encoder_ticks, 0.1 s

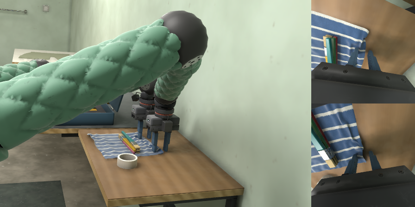R joints 118 1 -123 86 -57 63 158, 771 213 15, 1 0 -100, 100 0 1, 34. L joints 91 57 -88 105 90 -94 -42, 767 347 14, 0 0 -100, 100 -1 0, 28. Torso joints 487. Camera 215 -846 476, 43 87 -24, 90 -41 11
3388,2063,650,3022,1404,2762,3846,34,3088,2692,1051,3245,3074,981,1574,28,487

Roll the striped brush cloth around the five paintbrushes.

3387,2062,651,3020,1405,2766,3842,30,3087,2693,1052,3247,3074,981,1574,25,487
